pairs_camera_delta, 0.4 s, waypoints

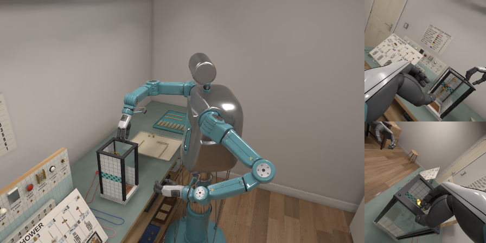R -326 97 1507, -8 91 41, -33 36 -87, 26, tips 15 24 125, 22 65 126, 4 65 126. L -97 290 1274, -46 -18 87, 88 -17 44, 31, tips 15 -24 125, 21 -70 126, 4 -70 126. Base. Camera 1125, 6 -89 -46

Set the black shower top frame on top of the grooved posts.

R: position x=+5 y=-38 z=-1 rotation rx=+0.9 ry=+0.3 rz=-0.5 grip=+13 thumb thumb_x=+0 thumb_y=-6 thumb_z=+0 index index_x=-1 index_y=+9 index_z=+0 middle middle_x=+0 middle_y=+9 middle_z=+0 | L: grip=+1 thumb thumb_x=+0 thumb_y=+0 thumb_z=+0 index index_x=+0 index_y=+0 index_z=+0 middle middle_x=+0 middle_y=+0 middle_z=+0 | base forward=+0 left=+0 turn_left=+0.0
